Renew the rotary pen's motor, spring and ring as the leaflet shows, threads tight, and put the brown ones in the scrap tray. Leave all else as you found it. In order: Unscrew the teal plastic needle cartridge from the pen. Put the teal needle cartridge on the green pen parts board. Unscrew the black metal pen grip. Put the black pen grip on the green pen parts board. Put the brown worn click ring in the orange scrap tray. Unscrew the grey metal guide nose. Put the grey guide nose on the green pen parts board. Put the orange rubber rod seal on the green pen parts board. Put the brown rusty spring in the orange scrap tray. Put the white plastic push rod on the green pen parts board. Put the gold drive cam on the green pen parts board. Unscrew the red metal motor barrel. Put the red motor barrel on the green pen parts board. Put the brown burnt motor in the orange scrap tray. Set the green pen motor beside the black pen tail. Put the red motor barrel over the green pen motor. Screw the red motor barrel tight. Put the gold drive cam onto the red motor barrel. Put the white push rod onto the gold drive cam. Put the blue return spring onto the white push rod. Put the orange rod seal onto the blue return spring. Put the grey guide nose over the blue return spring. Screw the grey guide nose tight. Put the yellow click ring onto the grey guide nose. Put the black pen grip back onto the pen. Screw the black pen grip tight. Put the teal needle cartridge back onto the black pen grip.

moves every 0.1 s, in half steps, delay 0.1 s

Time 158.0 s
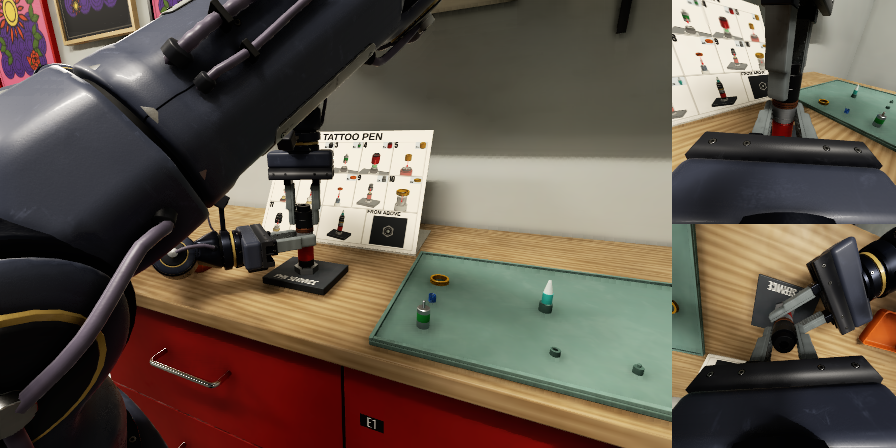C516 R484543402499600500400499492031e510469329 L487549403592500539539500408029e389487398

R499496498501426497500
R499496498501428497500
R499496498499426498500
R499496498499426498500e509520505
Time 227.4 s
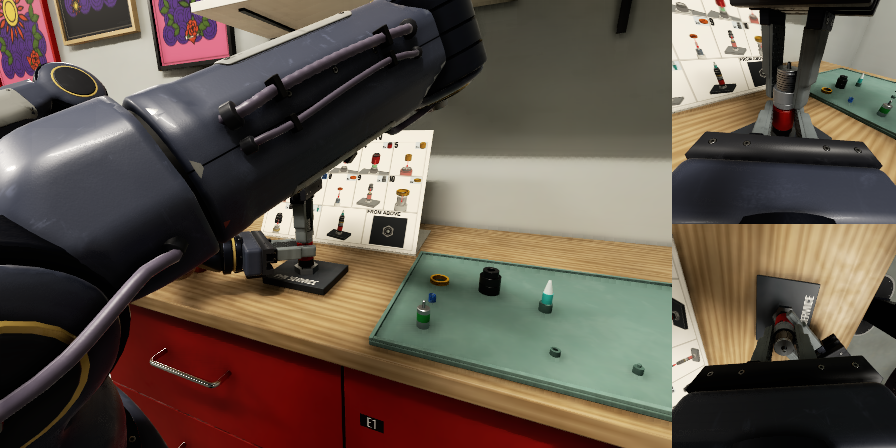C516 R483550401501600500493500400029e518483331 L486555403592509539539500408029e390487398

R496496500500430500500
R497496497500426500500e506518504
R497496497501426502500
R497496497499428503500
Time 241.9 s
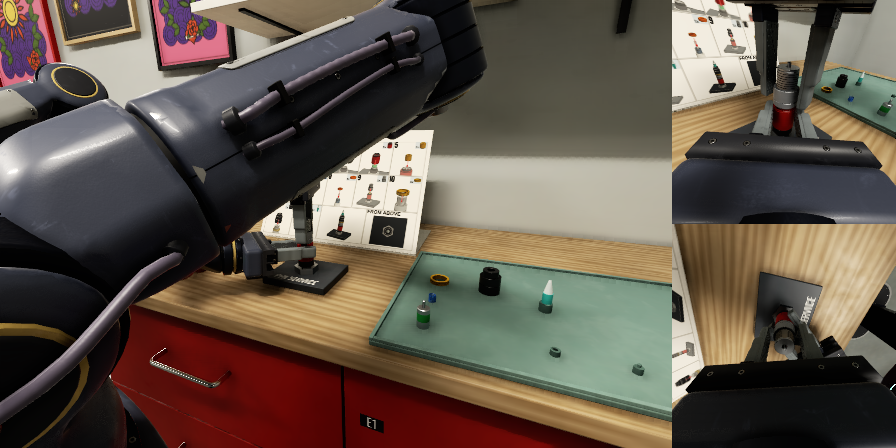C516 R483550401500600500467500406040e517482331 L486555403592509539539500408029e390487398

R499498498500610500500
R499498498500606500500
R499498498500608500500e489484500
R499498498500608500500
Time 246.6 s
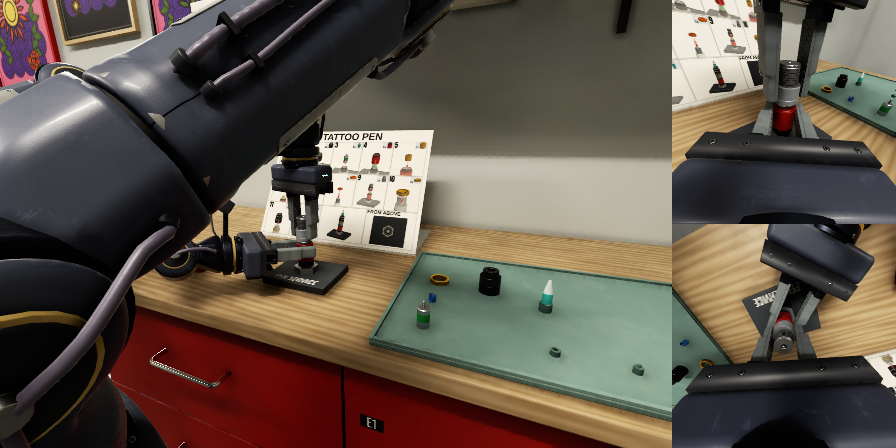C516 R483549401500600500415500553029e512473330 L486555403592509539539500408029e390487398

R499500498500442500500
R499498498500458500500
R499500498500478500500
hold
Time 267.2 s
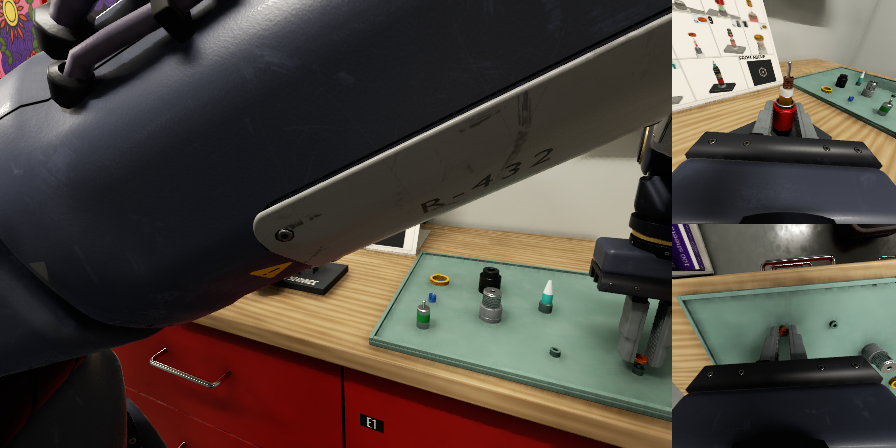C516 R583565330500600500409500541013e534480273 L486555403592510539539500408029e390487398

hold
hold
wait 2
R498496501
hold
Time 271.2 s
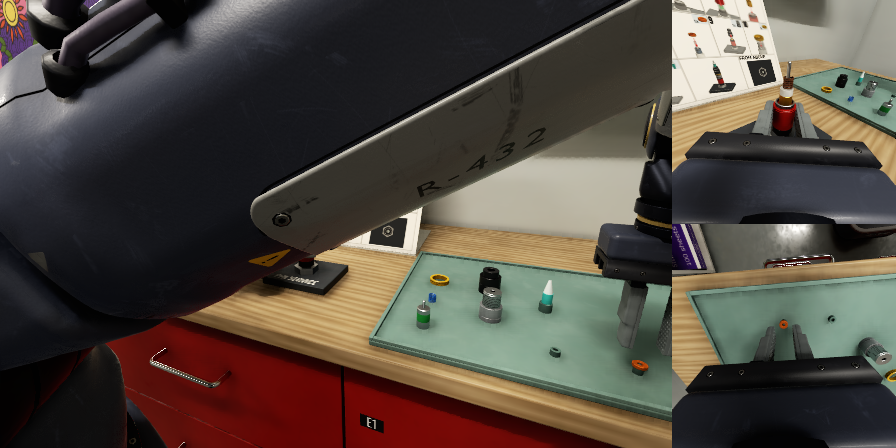C516 R583559331500600500409500541024e533477274 L486555403592510539539500408029e390487398

R497496499
hold
R497496499500498500500
R497486499500488500500
R496472500500476500500e500500496
R491456504500470500500
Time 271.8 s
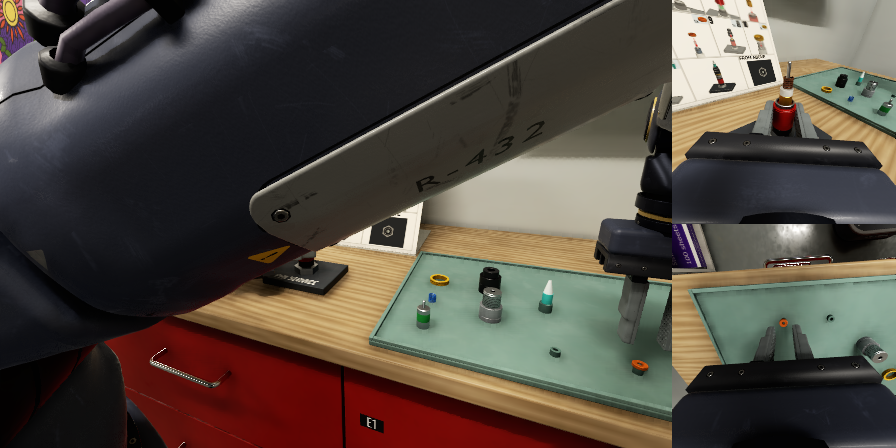C516 R583557331500600500407500536024e533477273 L486555403592510539539500408029e390487398

R484446509500470500500
R467438520500472500500
R453432528500470500500
R444436537500470500500
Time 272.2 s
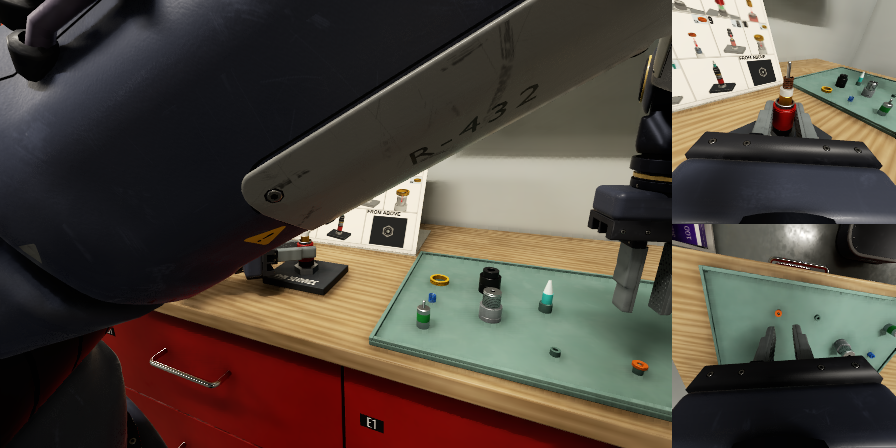C516 R578546334500600500401500514024e530471274 L486555403592510539539500408029e390487398

R437444542500472500500
R432456546500472500500e488480512
R431464547500470500500
R428468550500470500500
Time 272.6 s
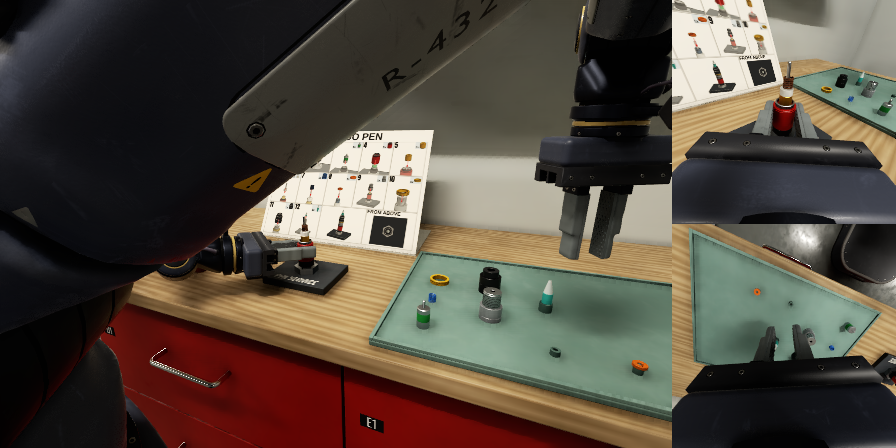C516 R565535343500600500400500493024e526465276 L486555403592510539539500408029e390487398

R426472551500472500500
R424478552500472500500e497496525
R423482550500470500500
R425486549500470500500
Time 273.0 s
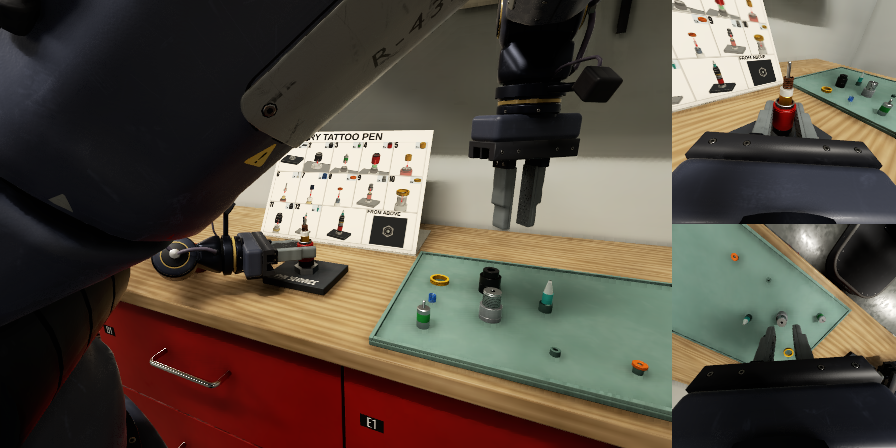C516 R550530354500600500404500471024e525463281 L486555403592509539539500408029e390487398

R422486552500470500500
R426488551501472502500
R425490553501472502500e505512543
R426494551500472500500
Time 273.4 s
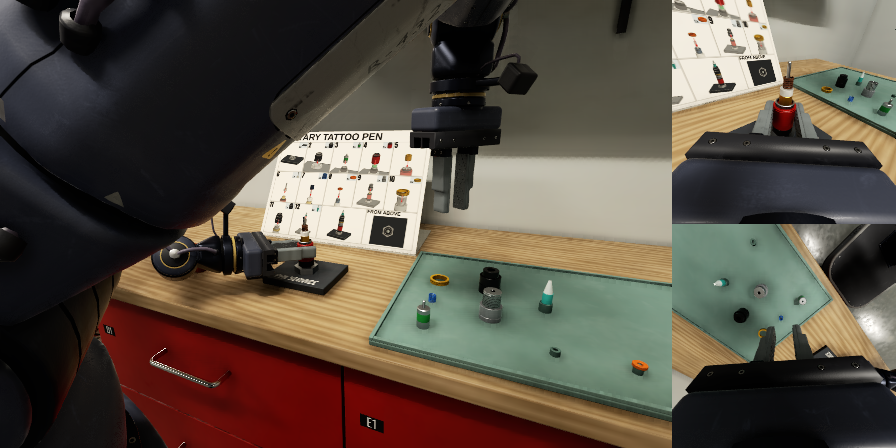C516 R534528366500600500413500451024e524463289 L486555403592510539539500408029e390487398

R423496550500470500500
R421500550500470500500
R421502550500472500500
R422504552500472500500e496520562
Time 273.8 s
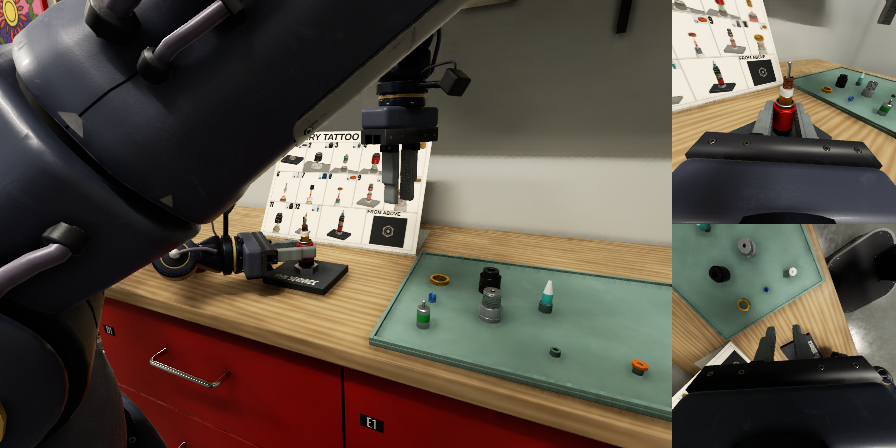C516 R518527377500600499425500433024e523465300 L486555403592509539539500408029e390487398

R421504555502470499500
R421506555503470501500
R422508552501472502500
R428512550500472500500e481528569
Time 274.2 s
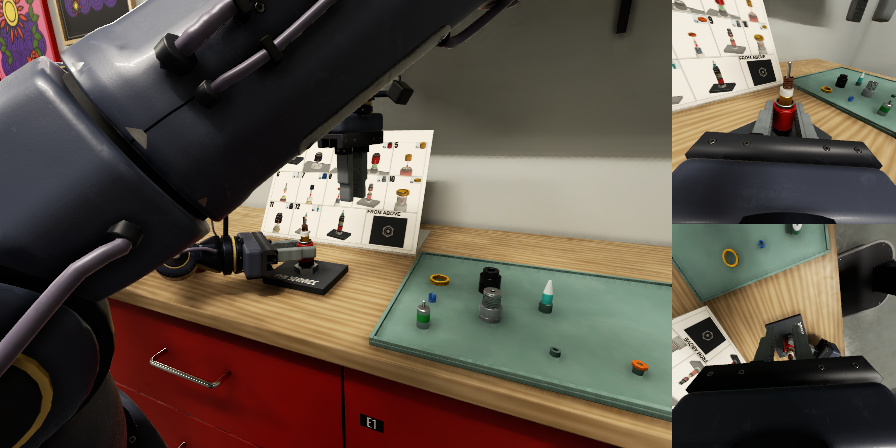C516 R501529389500600500442500419024e520469315 L486555403592509539539500408029e390487398

R431516548500472500500
R438518543500470500500
R449518534502470499500
R462518523502470499500
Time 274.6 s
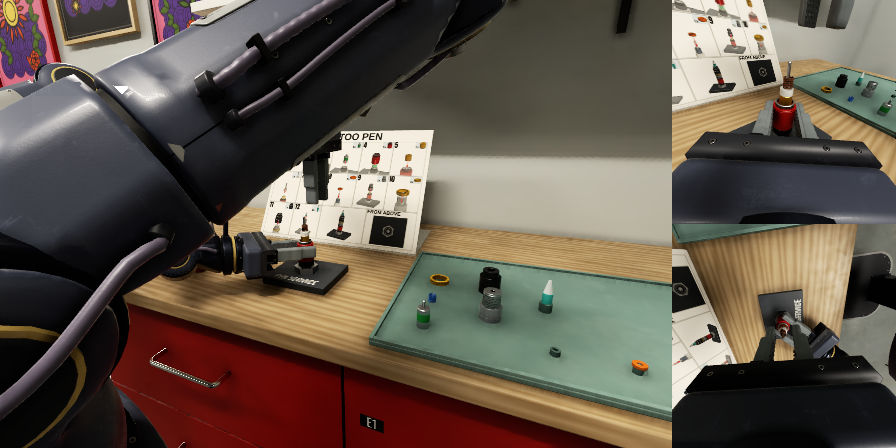C516 R488533399500600499461499408024e516474327 L486555403592509539539500408029e390487398

R475518513502474499500
R489520505501484502500
R496524500501494502500
R499532498e509520507
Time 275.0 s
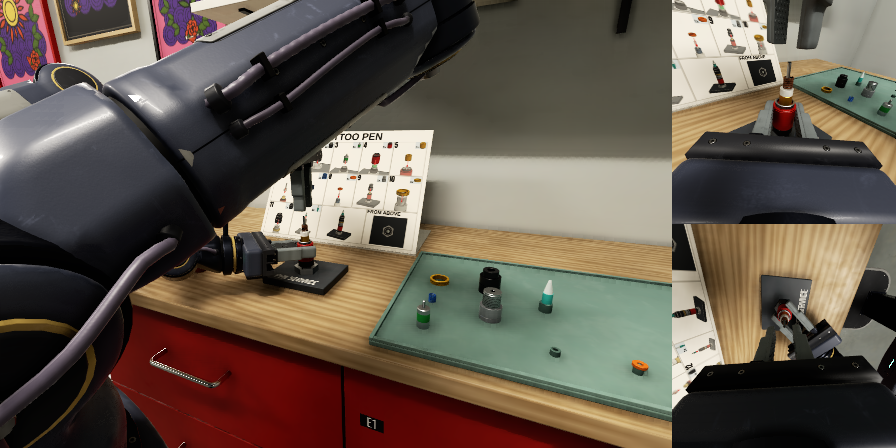C516 R483537402500600500476500403024e515477330 L486555403592509539539500408029e390487398

R497536499
R499534498
R498524496
R498514496
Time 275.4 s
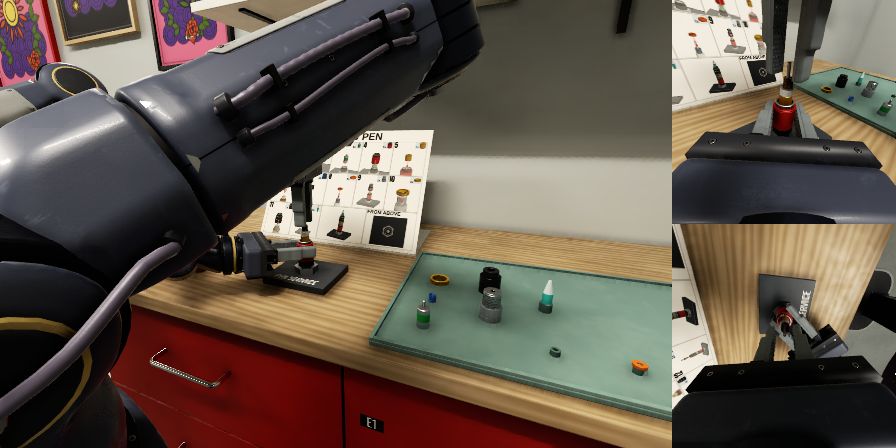C516 R483544402500600500476500403024e517480331 L486555403592509539539500408029e390487398

R499504498
hold
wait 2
R499498498500500500497
hold
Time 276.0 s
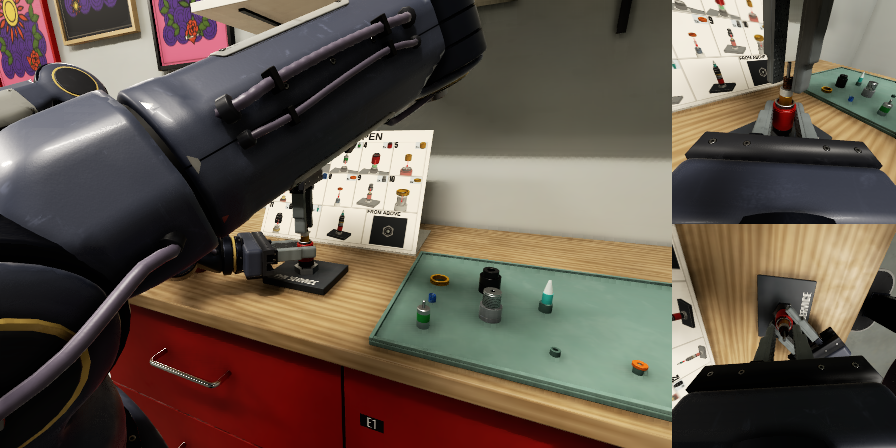C516 R483546401500600500476500403024e517480331 L486555403592509539539500408029e390487398

hold
R497498499500500500497
hold
R499498498500500500497
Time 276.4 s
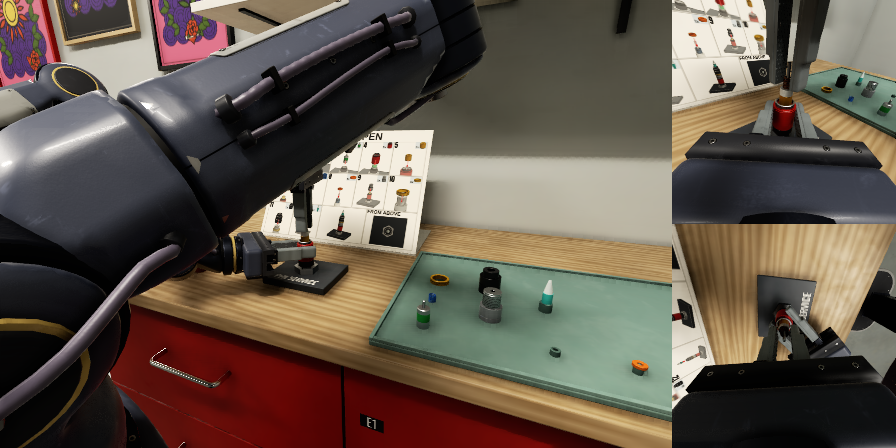C516 R483546401500600500476500403018e517480331 L486555403592509539539500408029e390487398

hold
R499498498500500500497
hold
R497500499500500500497
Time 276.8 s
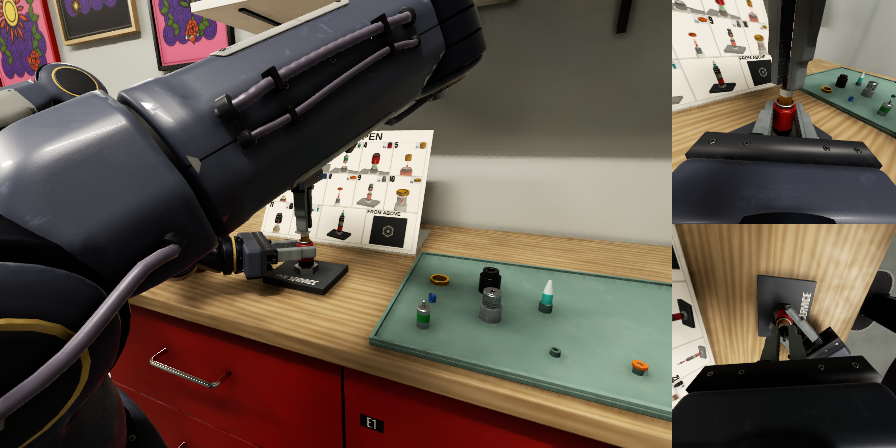C516 R483546401499600500476500403012e517480331 L486555403592509539539500408029e390487398

hold
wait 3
R499496498
R499492498
R499486498
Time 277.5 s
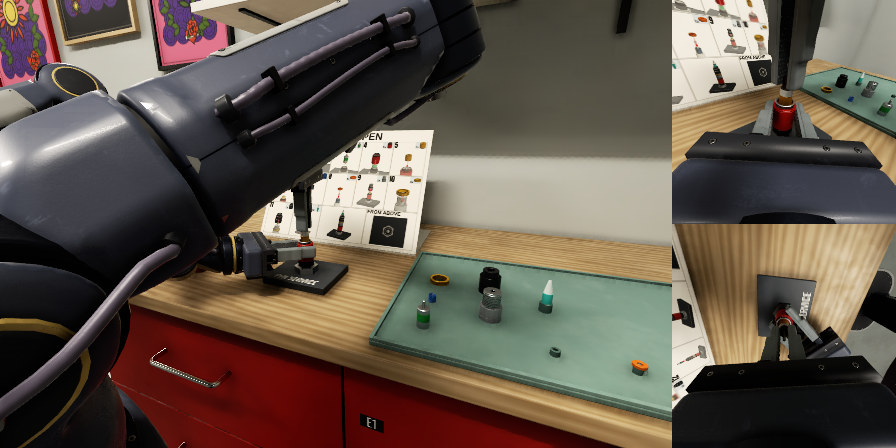C516 R483545401499600500476500403011e517480331 L486555403592509539539500408029e390487398

R497482499
R497482499
R499482498
R499482498
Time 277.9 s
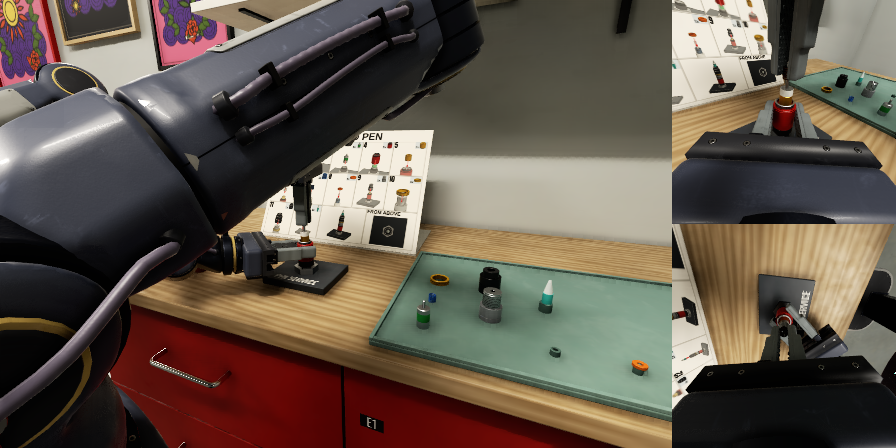C516 R483542402499600500476500403011e516478330 L486555403592509539539500408029e390487398

R499482498
R499482498
R499484498
R499486498e499504503
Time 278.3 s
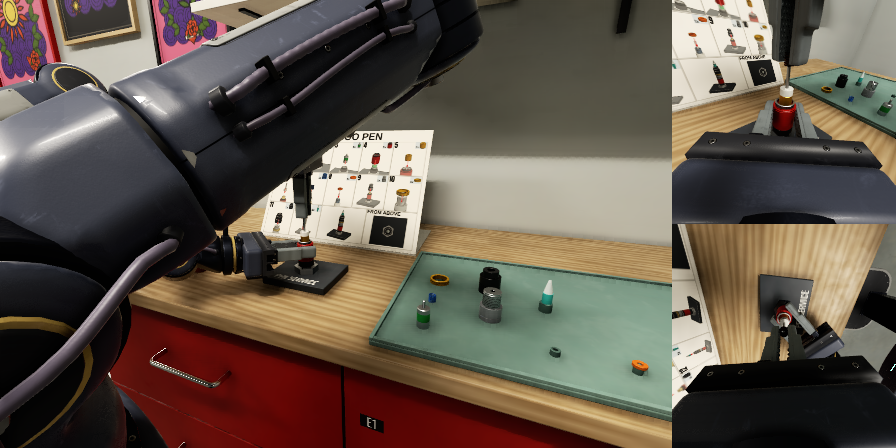C516 R483539401499600500476500403011e515477330 L486555403592509539539500408029e390487398

R499490498
R499494498
hold
hold
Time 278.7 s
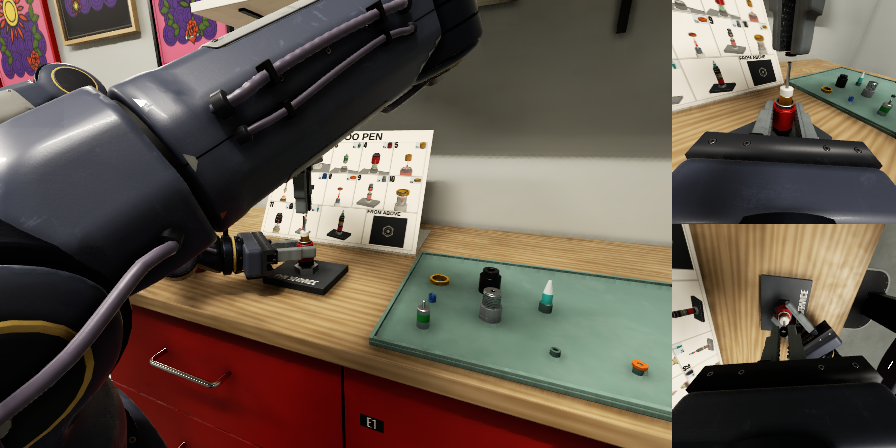C516 R483537401499600500476500403011e516477330 L486555403592509539539500408029e390487398

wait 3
R499500498
hold
hold
R498500496
hold
R499496498501498497500
R496486500501488497500
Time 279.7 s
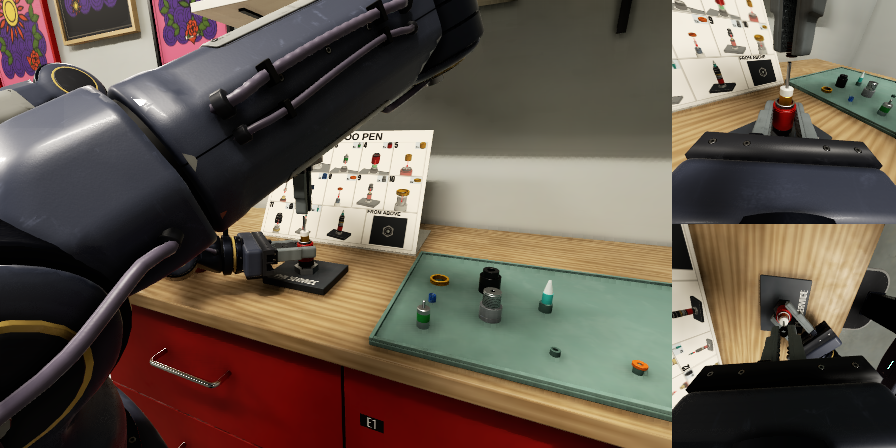C516 R484537401500600500476500403011e516477330 L486555403592509539539500408029e390487398

R487476501500476500500
R473468507500472500500
R456464514500470500500
R436464518500470500500
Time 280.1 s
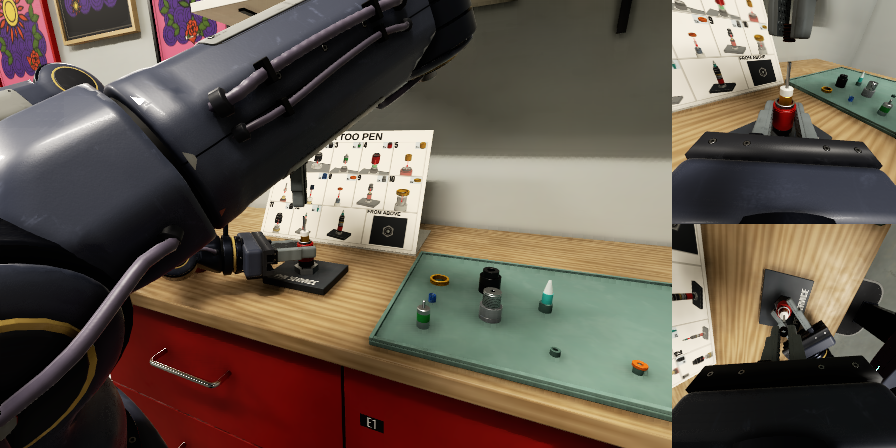C516 R480532403500600500492500400011e512476332 L486555403592509539539500408029e390487398

R422470520500470500500e458504544
R413476521500470500500
R413484521500470500500
R413492519500472500500
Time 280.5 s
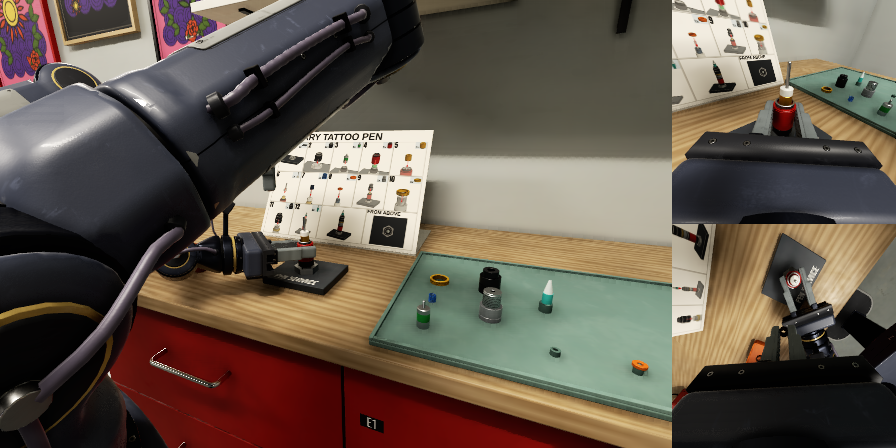C516 R464526407500600500515500401011e502476341 L486555403592509539539500408029e390487398

R411500520500470500500
R413510521502470499500e442520544
R415520520503470501500
R417534520501470502500
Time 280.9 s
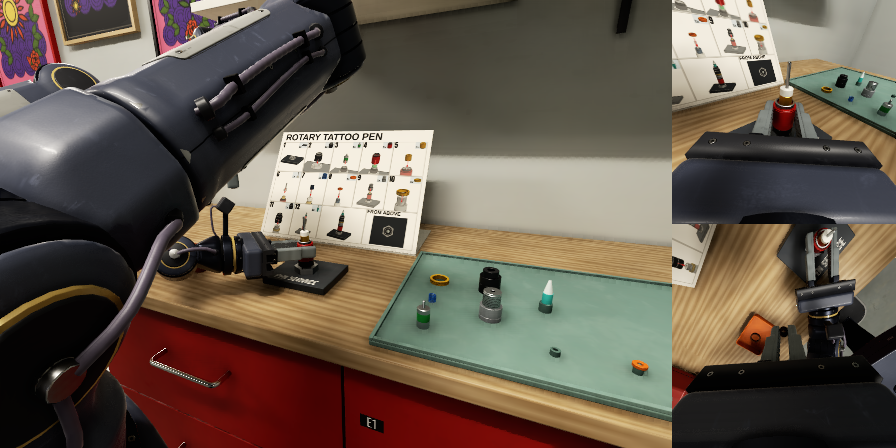C516 R445527412500600500537500407011e489479350 L486555403592509539539500408029e390487398

R425544518500472500500
R430558519500470500500
R443564515502470499500
R457574512502470499500e475548523
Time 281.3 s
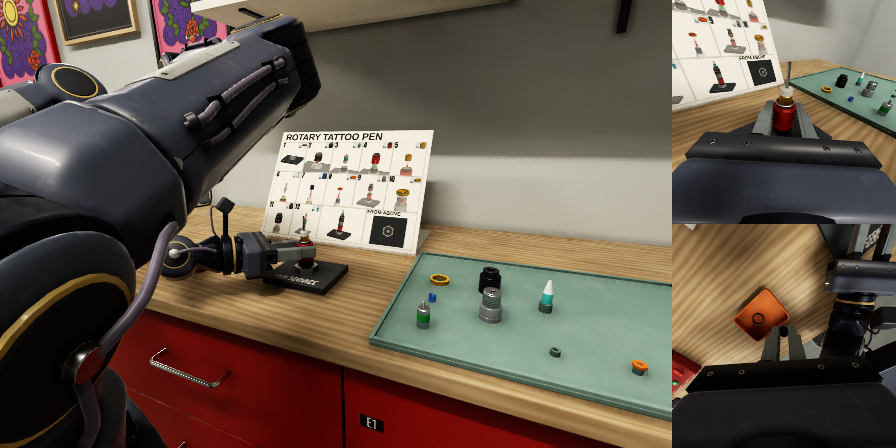C516 R429538416500600499556499417011e478486357 L486555403592509539539500408029e390487398

R473576507501472502500
R482572503501472502500
R489562500500470500500
R494546500502470499500
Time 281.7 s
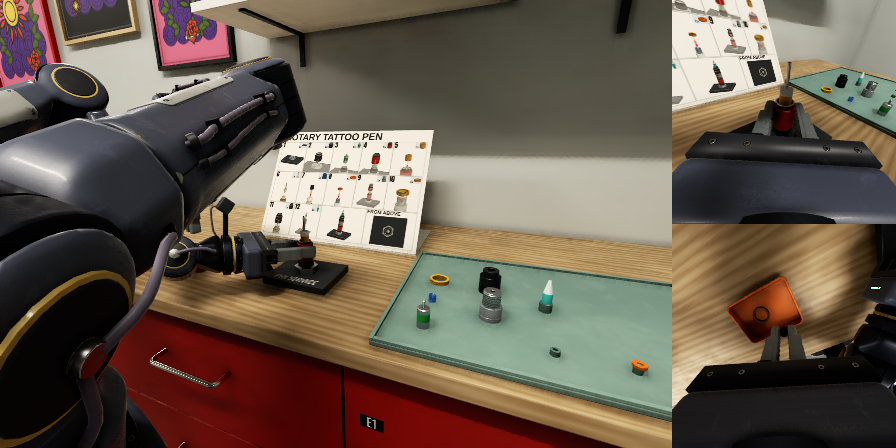C516 R423554418500600500573500431011e476494361 L486555403592509539539500408029e390487398

R497534499501472502500
R499516498501482502500
hold
hold
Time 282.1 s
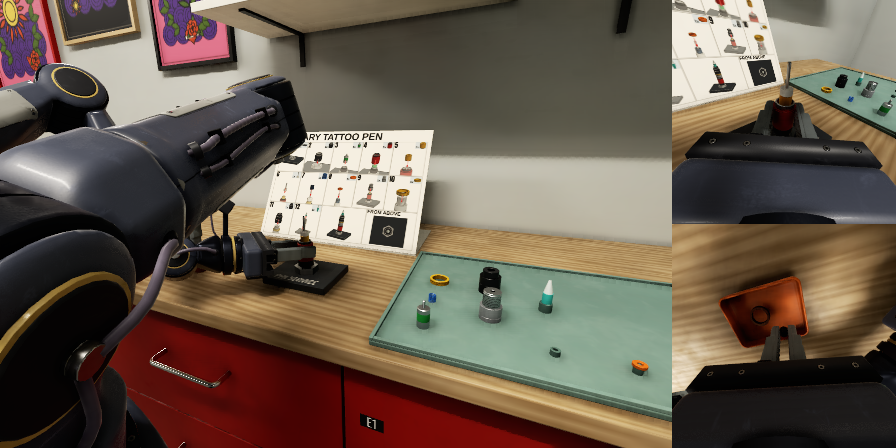C516 R423560418500600500583500444011e476497361 L486555403592509539539500408029e390487398

hold
hold
hold
R501498497
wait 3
R499504498
R499510498
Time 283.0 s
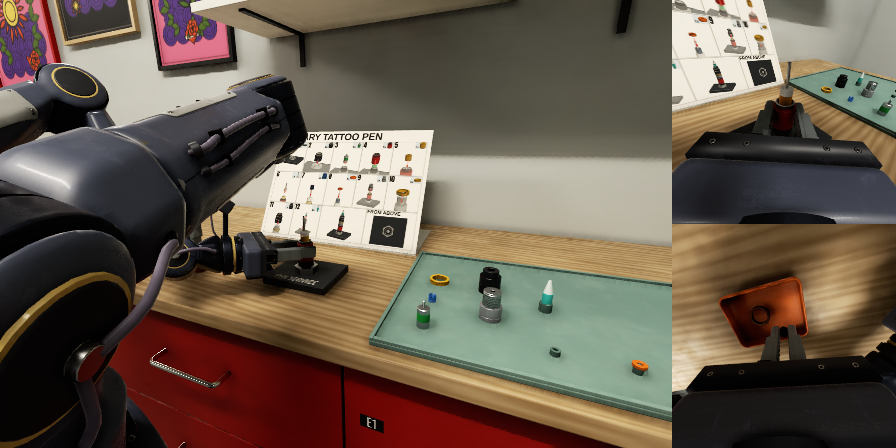C516 R423560418500600500583500444011e477497361 L486555403592509539539500408029e390487398

R499518498
R501522497
R501526497e502522504
R501524497
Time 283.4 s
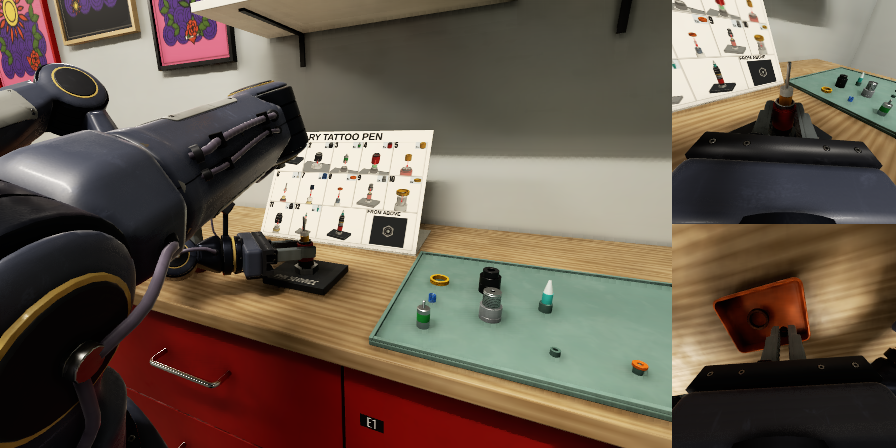C516 R423565418500600500583500444011e477499362 L486555403592509539539500408029e390487398

R501520497
R504512498
R503508497
R501502497
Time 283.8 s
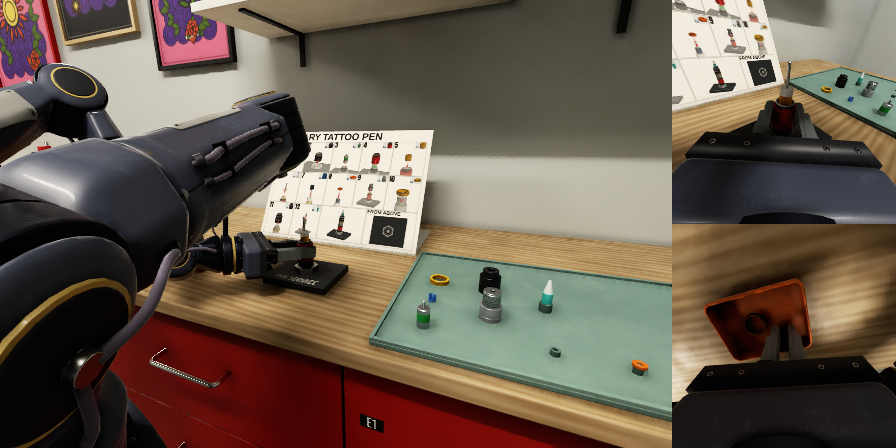C516 R423569418500600500583500444011e477501362 L486555403592509539539500408029e390487398

hold
hold
R499500498500500500508
hold
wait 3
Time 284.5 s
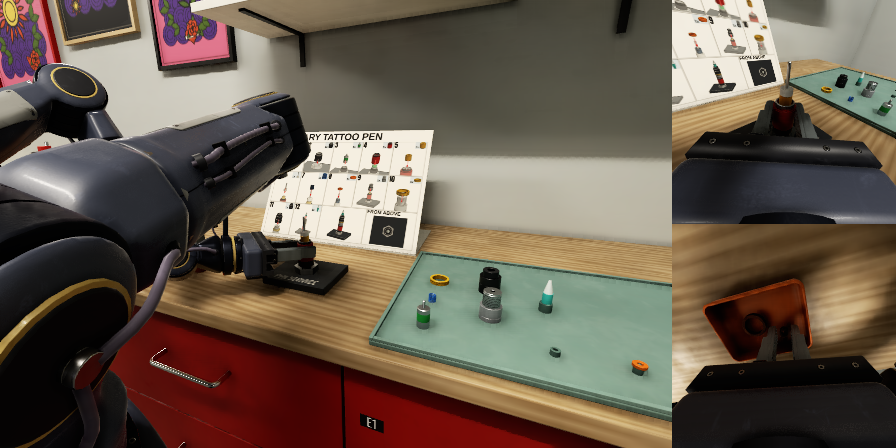C516 R423569418500600500583500444019e477501362 L486555403592509539539500408029e390487398

hold
R501488497
R502470499
R501456497
R500450496
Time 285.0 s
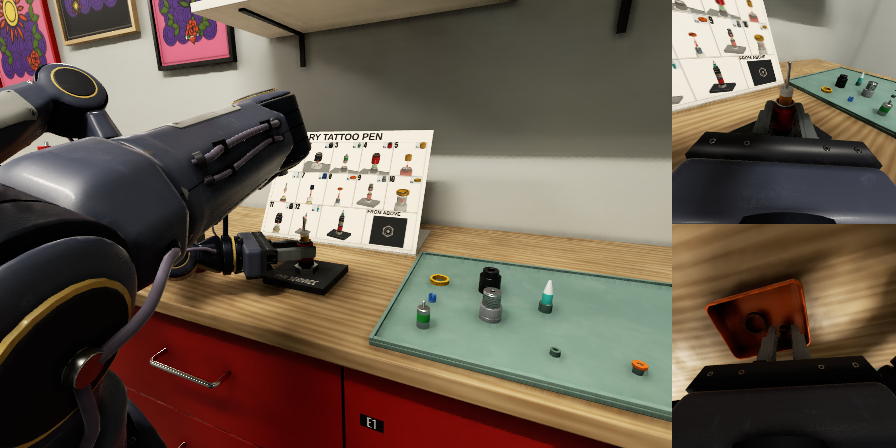C516 R424565418500600500583500444019e477498361 L486555403592509539539500408029e390487398

R500460496
hold
R499494498
hold
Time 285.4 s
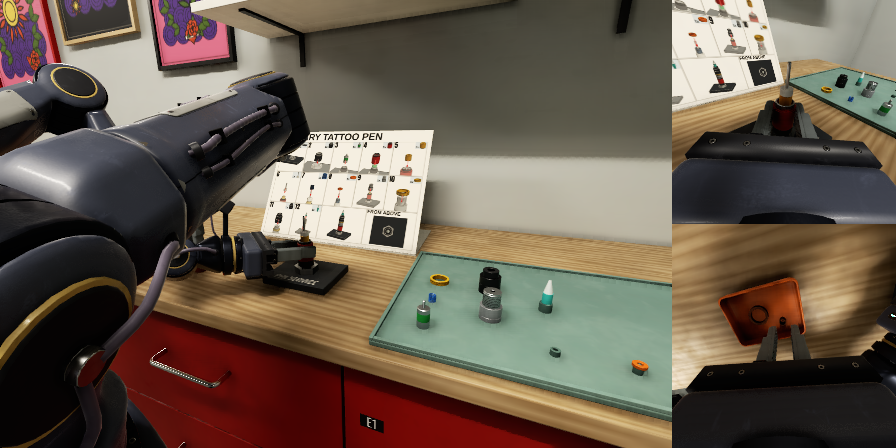C516 R424559418500600500583500444019e477496361 L486555403592509539539500408029e390487398

hold
R499486498500512500500
R499472498500526500505e497492499
R501456497500530500500
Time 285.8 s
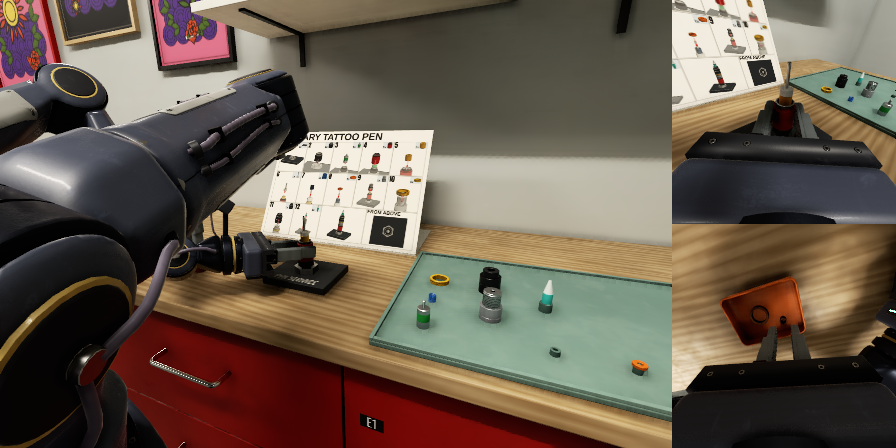C516 R424556418500600500577500437019e477494360 L486555403592509539539500408029e390487398

R507446497499530498500
R517432493500530500500
R526422489500530500503
R539422486500528500500e523466482
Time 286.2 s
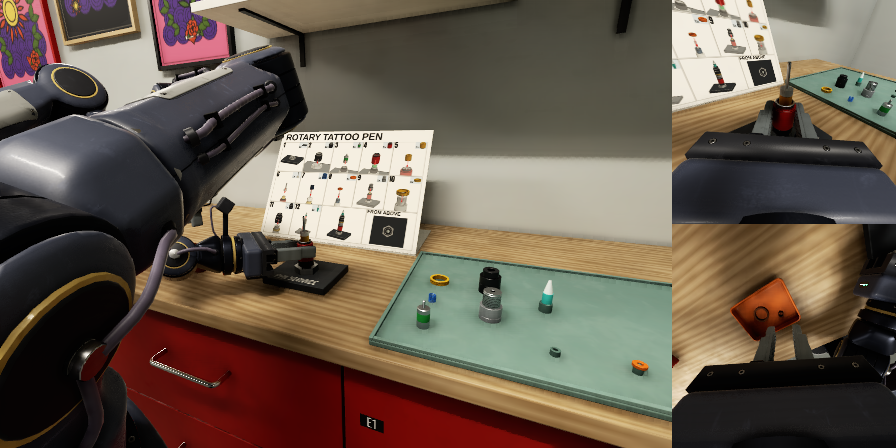C516 R427542417500600500561500421024e478487358 L486555403592509539539500408029e390487398

R550428485500528500500
R564440482500530500500
R568450476500530500500
R576462474500530500500
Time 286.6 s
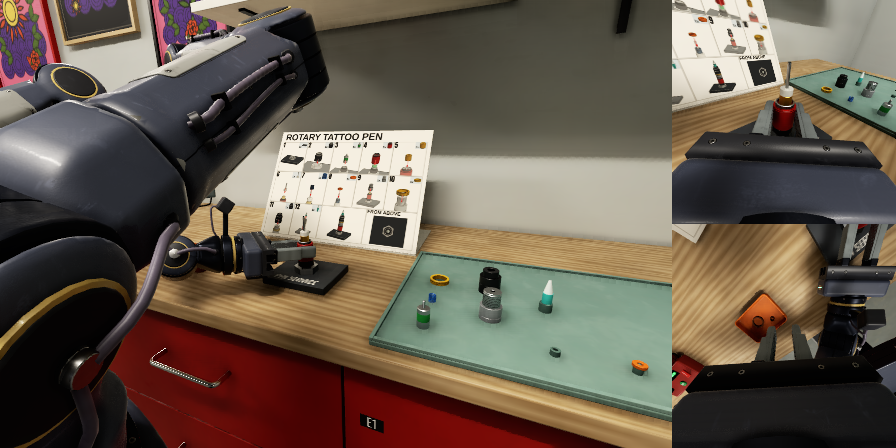C516 R440529414500600500542501409022e487479351 L486555403592509539539500408029e390487398

R581472475499528498503e555484466
R587482474499530498500
R584492473500530500500
R584500473500530500500
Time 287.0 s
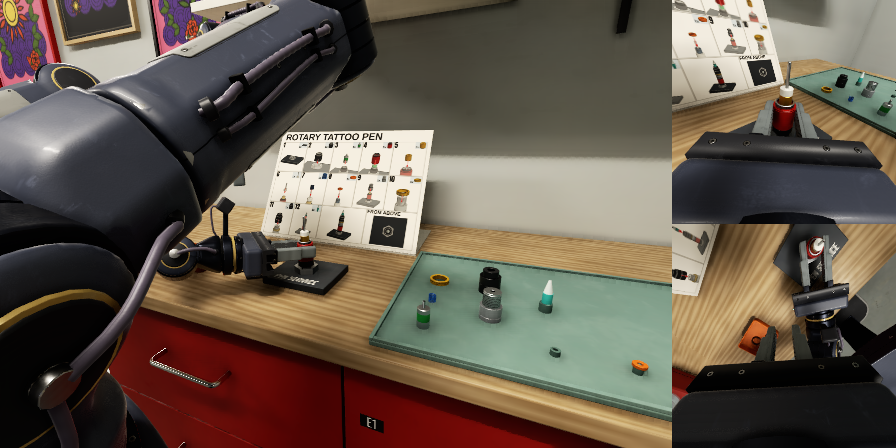C516 R457525409500600501522501402022e500475343 L486555403592509539539500408029e390487398

R584508473498530501504e553500460
R581518477498528501500
R578526478500528500500
R567530478499530498500
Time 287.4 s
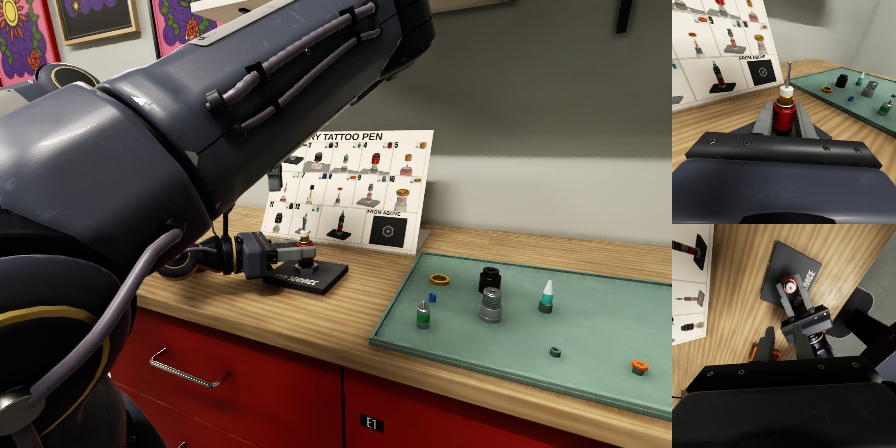C516 R475529404500600500500500400026e511475334 L486555403592509539539500408029e390487398

R553532482499530498500
R530530489500528500500e521512487
R517528493500528500505
R505526496500518500500
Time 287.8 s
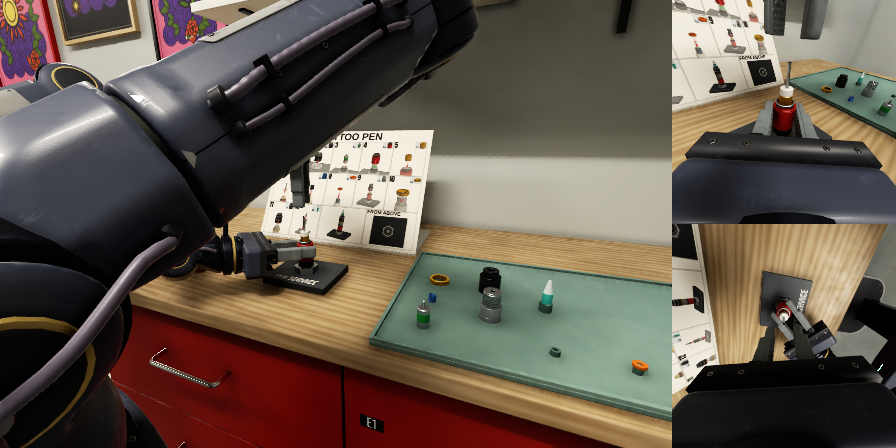C516 R483535401500600500478500402026e515477330 L486555403592509539539500408029e390487398

R499530498
R499540498
R499548498500500500497
R499544498
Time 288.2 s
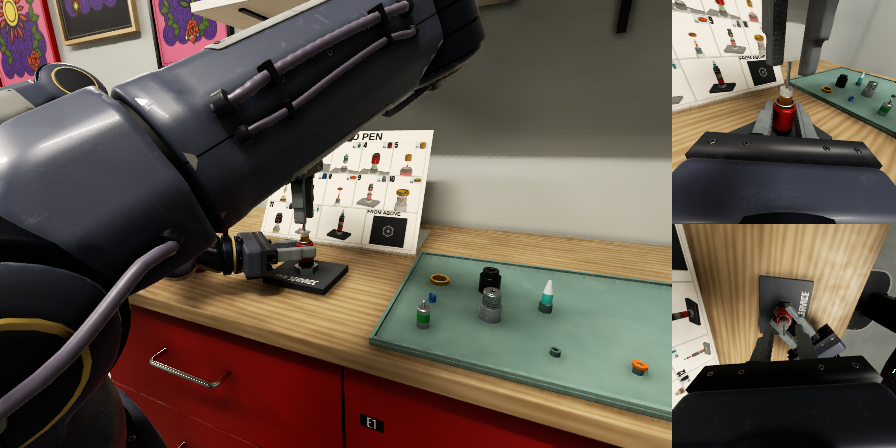C516 R484544401500600500475500403031e517479330 L486555403592509539539500408029e390487398

R499534498e507522506
R497516499
R497504499
hold
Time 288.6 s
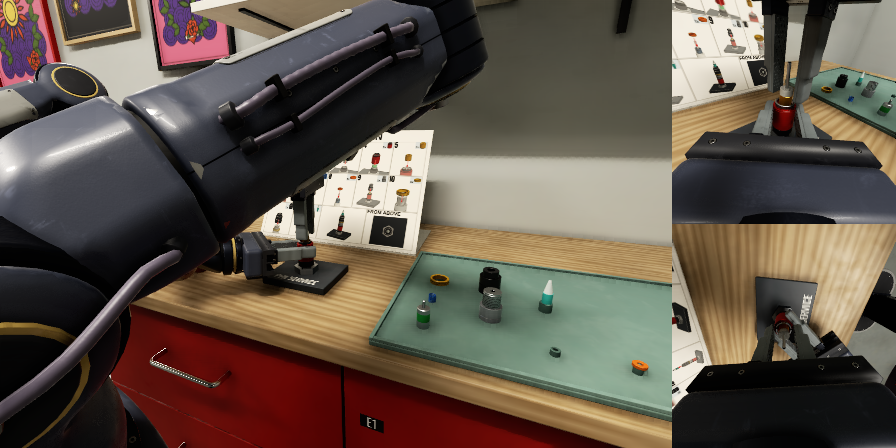C516 R484549401500600500475500403028e517482331 L486555403592509539539500408029e390487398

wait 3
R497496499
hold
R497496499
R499498498500500500497
